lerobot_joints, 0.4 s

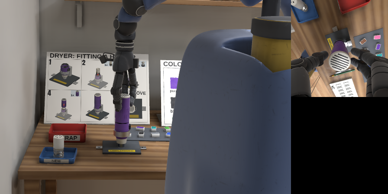R joints 139 0 -131 106 -38 38 -127, 669 128 166, 0 1 -100, 79 -61 -1, 59, tips 0 -42 176, 15 39 178, -15 40 178. Torso joints 530. Camera -844 617 584, 91 -34 -24, -34 -94 4
{"j1.pos": 139.5, "j2.pos": 0.0, "j3.pos": -130.7, "j4.pos": 106.0, "j5.pos": -38.3, "j6.pos": 37.7, "j7.pos": -127.0, "grip.pos": 39, "thumb_x.pos": 0.0, "thumb_y.pos": -41.6, "thumb_z.pos": 176.3, "index_x.pos": 15.2, "index_y.pos": 39.5, "index_z.pos": 177.5, "middle_x.pos": -15.2, "middle_y.pos": 40.2, "middle_z.pos": 178.0, "t1.pos": 529.7}

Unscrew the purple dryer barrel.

{"j1.pos": 135.0, "j2.pos": 3.0, "j3.pos": -124.2, "j4.pos": 105.1, "j5.pos": -48.4, "j6.pos": 35.6, "j7.pos": -82.5, "grip.pos": 40, "thumb_x.pos": 0.0, "thumb_y.pos": -42.4, "thumb_z.pos": 176.4, "index_x.pos": 15.2, "index_y.pos": 40.6, "index_z.pos": 178.4, "middle_x.pos": -15.2, "middle_y.pos": 40.2, "middle_z.pos": 178.1, "t1.pos": 528.4}
